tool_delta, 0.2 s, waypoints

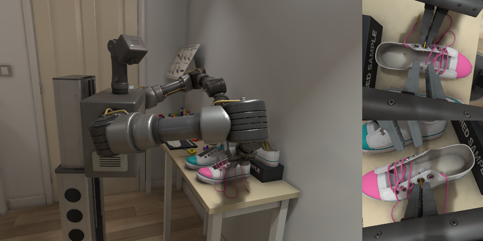R 241 419 906, -10 80 59, 97 -6 25, 4. L 221 370 968, 15 92 -37, -97 5 -25, 12. Base. Camera 507, 1 25 97, 100 -4 0

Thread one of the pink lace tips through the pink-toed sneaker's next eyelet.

R502500501500500500502 L502500503500499500500 B500500500
